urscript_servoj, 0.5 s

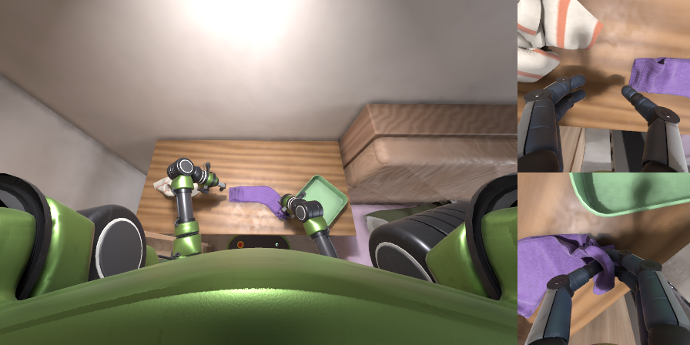R joints -16 -34 117 22 -48 145, 281 -131 821, 0 0 -100, -75 -66 0, 0, tips 0 -5 141, 12 9 145, -12 8 144. L joints 12 -13 110 40 -103 85, 373 215 864, 1 0 -100, 0 -100 0, 51, tips 0 35 146, 12 -34 146, -12 -33 146. Torso joints 713. Base. Head 0 66. Camera 90 0 1696, 41 0 -91, 0 -100 0
servoj([-0.2754, -0.6012, 2.0468, 0.3889, -0.8350, 2.5231]) # right
rq_move(255) # right
set_thumb([0.000, -0.005, 0.141]) # right
set_index([0.012, 0.009, 0.145]) # right
set_middle([-0.012, 0.008, 0.144]) # right
servoj([0.2168, -0.2240, 1.9242, 0.6978, -1.8038, 1.4837]) # left
rq_move(152) # left
set_thumb([0.000, 0.035, 0.146]) # left
set_index([0.012, -0.034, 0.146]) # left
set_middle([-0.012, -0.033, 0.146]) # left
set_torso([0.713])
set_base([0.000, 0.000, 0.0000])
set_head([-0.0004, 1.1517])

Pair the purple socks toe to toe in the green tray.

servoj([-0.3203, -0.5604, 2.1039, 0.3813, -0.9403, 2.5276]) # right
set_thumb([0.000, 0.008, 0.134]) # right
set_index([0.012, -0.005, 0.138]) # right
set_middle([-0.012, -0.004, 0.138]) # right
set_index([0.012, -0.033, 0.146]) # left
set_base([0.000, 0.000, -0.0001])
set_head([0.0013, 1.1509])
